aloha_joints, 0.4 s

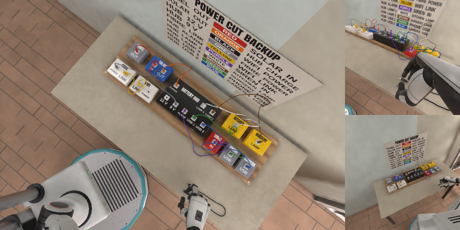R joints 44 38 100 -105 -75 100, 536 -214 59, -10 37 -92, 88 47 9, 8, tips 25 46 155, 25 88 157, 9 62 105, -14 57 94, -30 55 85. Torso joints 487. Base. Camera 592 -3 1277, 7 13 -99, 86 -51 0
[0.776, 0.655, 1.742, -1.831, -1.309, 1.746, 0.06, 0.025, 0.046, 0.155, 0.025, 0.088, 0.157, 0.009, 0.062, 0.105, -0.014, 0.057, 0.094, -0.030, 0.055, 0.085, 0.487, 0.000, 0.000, 0.000]

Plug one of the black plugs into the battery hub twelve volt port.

[0.797, 0.688, 1.702, -1.871, -1.301, 1.774, 0.06, 0.025, 0.046, 0.155, 0.025, 0.088, 0.156, 0.009, 0.062, 0.105, -0.014, 0.057, 0.093, -0.030, 0.056, 0.084, 0.487, 0.000, 0.000, 0.000]
